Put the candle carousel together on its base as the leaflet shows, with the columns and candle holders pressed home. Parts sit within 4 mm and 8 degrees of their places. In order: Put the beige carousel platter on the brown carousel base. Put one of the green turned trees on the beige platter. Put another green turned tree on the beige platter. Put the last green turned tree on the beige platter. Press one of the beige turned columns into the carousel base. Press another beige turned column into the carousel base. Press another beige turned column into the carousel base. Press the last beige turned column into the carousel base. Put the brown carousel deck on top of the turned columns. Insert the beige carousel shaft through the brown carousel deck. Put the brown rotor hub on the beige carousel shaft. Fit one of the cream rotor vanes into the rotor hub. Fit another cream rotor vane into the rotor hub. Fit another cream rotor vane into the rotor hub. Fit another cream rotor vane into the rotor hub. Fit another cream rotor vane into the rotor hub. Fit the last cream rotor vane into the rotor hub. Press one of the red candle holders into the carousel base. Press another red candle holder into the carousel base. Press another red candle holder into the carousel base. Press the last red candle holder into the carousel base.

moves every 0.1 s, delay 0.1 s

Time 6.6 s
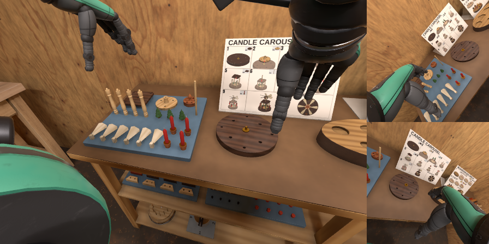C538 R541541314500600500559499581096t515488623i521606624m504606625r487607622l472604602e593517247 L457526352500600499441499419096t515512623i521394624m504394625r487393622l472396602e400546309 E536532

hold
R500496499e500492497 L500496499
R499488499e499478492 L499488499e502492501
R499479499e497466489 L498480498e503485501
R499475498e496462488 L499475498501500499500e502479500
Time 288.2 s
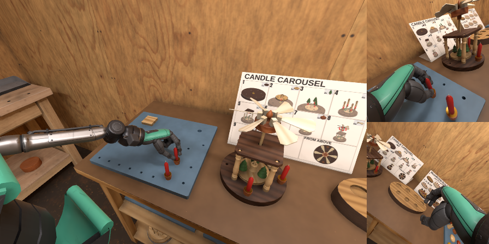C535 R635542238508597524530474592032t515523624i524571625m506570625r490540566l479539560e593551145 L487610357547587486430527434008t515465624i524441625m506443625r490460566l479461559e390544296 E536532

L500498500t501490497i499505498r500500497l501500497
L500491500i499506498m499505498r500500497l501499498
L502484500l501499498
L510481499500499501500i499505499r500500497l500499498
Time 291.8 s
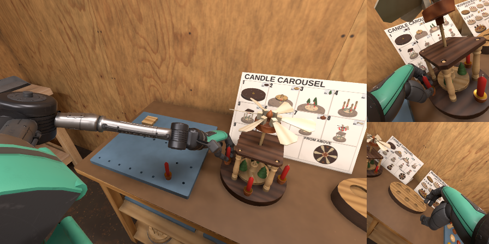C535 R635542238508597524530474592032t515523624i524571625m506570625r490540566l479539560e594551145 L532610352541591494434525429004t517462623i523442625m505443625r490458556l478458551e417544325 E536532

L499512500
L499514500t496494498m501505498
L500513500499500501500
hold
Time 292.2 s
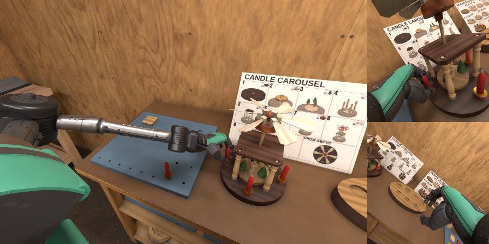C535 R635542238508597525530474592032t515523624i524571625m506570625r490540566l479539560e594551145 L533612352542591494434526429003t517461622i523442625m506443624r490458556l478458551e418545325 E536532

L500504500
L500499500
hold
L500499500
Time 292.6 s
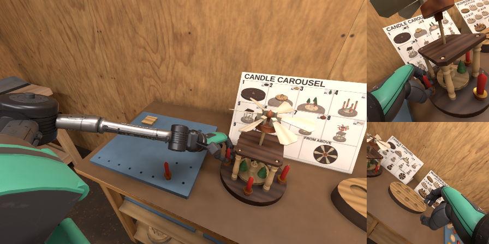C535 R635542238508597524530475592032t515523624i524571625m506570625r490540566l479539560e593551145 L532611352541591494434525429004t517462623i523442625m507443625r490458556l478458551e417544325 E536532

Lt495495499m500504499
Lt495496499i499504499
Lt497497499i500503499m500502499
Lt499499500i500501500m500501500
Lt500500499i500499500m500500499
Lt500501500m500499500
Lt500502500i500498500m500498500
Lt500503500i500498500m500497500
Lt499507500i500494500m500492500r500501501l500501501
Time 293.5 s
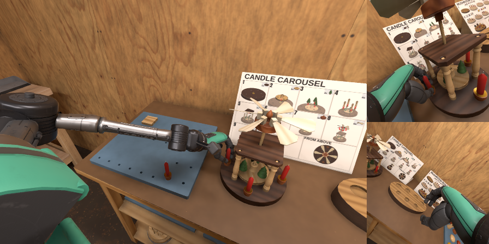C535 R635542238508597524530474592032t515523624i524571625m506570625r490540566l479539560e593551145 L532611352541591494434525429008t517463623i524440625m506441625r490458556l478458551e417544325 E536532

Lt499512501i500490500m500487500r501503503l500500503
Lt499510501m500491500r500502506l500501504
Lt499507501l501502506
Lr500500503
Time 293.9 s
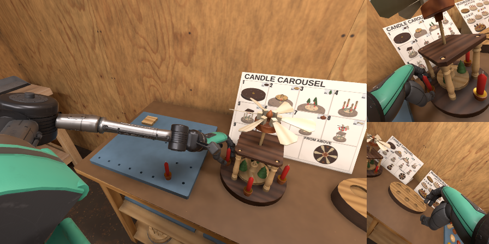C535 R635542238508597524530474592032t515523624i524571625m506570625r490540566l479539560e593551145 L532611352541591494434525429029t516474624i524431625m506429625r490460560l478459555e417544325 E536532

Lr500500502l500501502
L500498501r500500502l500500502
L499491502r500500502
L497482504501501501500r500500502
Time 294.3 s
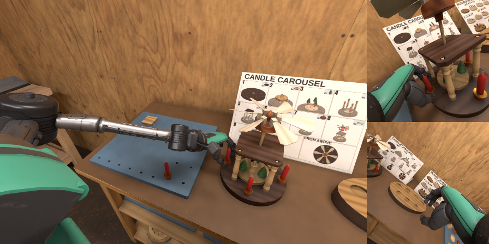C535 R635542238508597524530474592032t515523624i524571625m506570625r490540566l479539560e593551145 L532610352541591494434525429032t515476624i524430625m506429625r490460564l478460558e417543325 E536532

L494470508503501502500r500500502
L490461513504502504500l501501500
L485455518505503505500
L482450521506504506500
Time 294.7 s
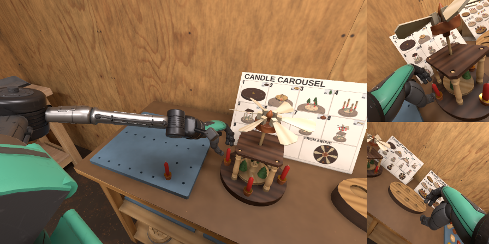C535 R635542238508597524530474592032t515523624i524571625m506570625r490540566l479539560e593551145 L529596357537593497431525432032t515476624i524430625m506429625r490460566l479461559e412538322 E536532

L479449523507504507500
L476450524508504507500
L472453524508504506500
L469457522507504506500
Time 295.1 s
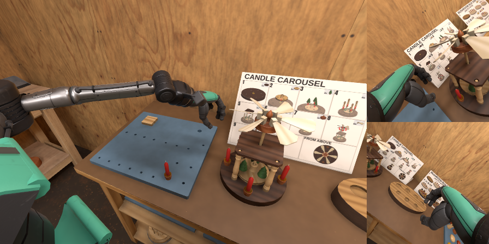C535 R635542238508597524530474592032t515523624i524571625m506570625r490540566l479539560e593551145 L519575368528596506425526439032t515476624i524430625m506429625r490460566l479461559e407534318 E536532

L466465518506503505500
L465475513505502504500
L470487507503502502500
L478496502502501502500
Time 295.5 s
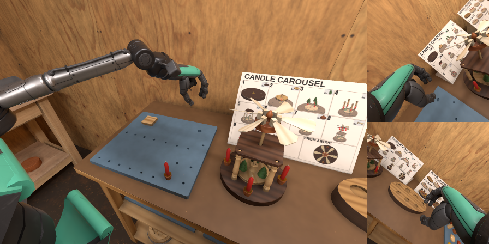C535 R635542238508597524530474592032t515523624i524571625m506570625r490540566l479539560e593551145 L504561375523596514421526444032t515476624i524430625m506429625r490460566l479461559e401534312 E536532

L488500500
hold
hold
hold
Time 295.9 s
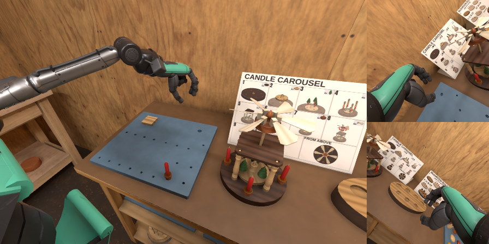C535 R635542238508597524530474592032t515523624i524571625m506570625r490540566l479539560e593551145 L500561375521597515421526445032t515476624i524430625m506429625r490460566l479461559e400535310 E536532

R500500500 L500501500
R500504500e497497496 L500505500e500504500
R500511501e495495492 L500511501e500510501
R501518501e494499492 L500518501e501517501
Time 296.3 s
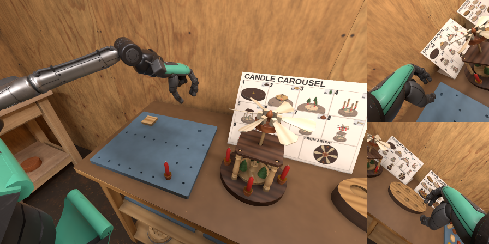C536 R635542238508597524530475592032t515523624i524571625m506570625r490540566l479539560e592549143 L500562375521597515421526445032t515476624i524430625m506429625r490460566l479461559e399535310 E536532

R501523501e493504493 L501523501e500520501
R501524501500501500500e492506494 L501525501499500500500e500519501
R500518500e495506496 L500518500e501517501
R499515500500500501500e497508498 L500514500e501516501
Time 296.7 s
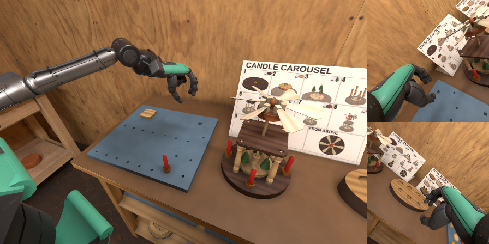C537 R633544236508597524530475592032t515523624i524571625m506570625r490540566l479539560e587543138 L498564373521597514421525444032t515476624i524430625m506429625r490460566l479461559e397535308 E536532

R500514499e498509500 L500514500e501516501
R500515500e496509500 L500515500e500515501
R500515500e496509500 L500515500e500514500
R500514500e496509500 L500514500e500513501
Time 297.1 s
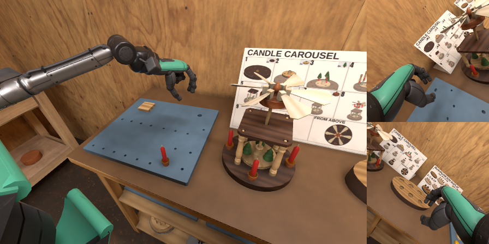C538 R631543234507597524530475592032t515523624i524571625m506570625r490540566l479539560e584540135 L496563371521597514421525444032t515476624i524430625m506429625r490460566l479461559e396535305 E536532

R500513500e496509500 L500513500e501512500
R500513500e497509501 L500513500e500511499
R500513500e497509501 L500513500e500510499
R500514500e496509501 L500514500e500510499
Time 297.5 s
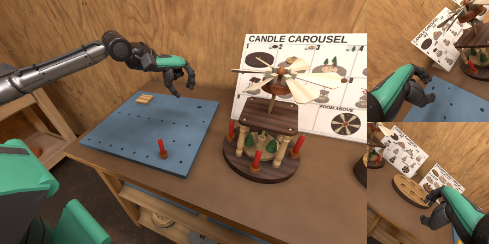C539 R630542232507597524530475592032t515523624i524571625m506570625r490540566l479539560e581536133 L494562368521597514421525444032t515476624i524430625m506429625r490460566l479461559e394533302 E536532

R500517500e495511501 L500517499e500512499
R500518500e495514501 L500518499e500515499
R500516499e494514501 L500516500e500514499
R499515499e494513501 L500514500501501500500e500512498
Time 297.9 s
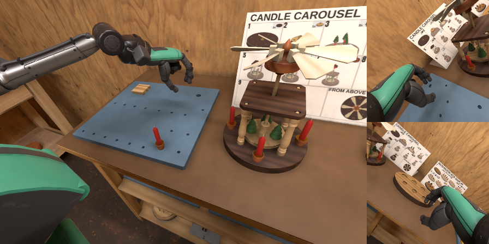C541 R627540229507597524529475592032t515523624i524571625m506570625r490540566l479539560e577532129 L490559364521597514421525444032t515476624i524430625m506429625r490460566l479461559e391528297 E536532

R499511499500500499500e494513502 L499511499e500511497
R499504499e495507502 L499503499e500505498
Re497502500
R500498499501500500500 L500497499
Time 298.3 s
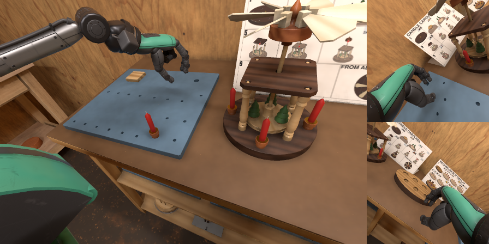C543 R624534225508597524529475592032t515523624i524571625m506570625r490540566l479539560e573526127 L487553360521597515421526444032t515476624i524430625m506429625r490460566l479461559e388522292 E536532

L499500499
hold
hold
E491499
